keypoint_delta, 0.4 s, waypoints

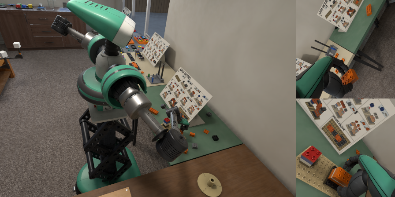R 291 819 758, 3 99 -12, 82 4 57, 50, tips 15 14 124, 23 79 125, 6 79 125, -10 40 63, -22 39 58. L -221 751 1299, -3 98 21, -100 -3 0, 25, tips 16 -26 124, 24 -66 125, 6 -66 125, -10 -43 56, -22 -42 51. Base. Camera 884, 7 60 79, 99 -11 0

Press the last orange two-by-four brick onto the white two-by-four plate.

R500498500496499498504499503t500500500i500500500m500500500r500500503l500500502 L500500500515501500485500500t503470489i498514495m500517492r500500500l501501501 B500500500
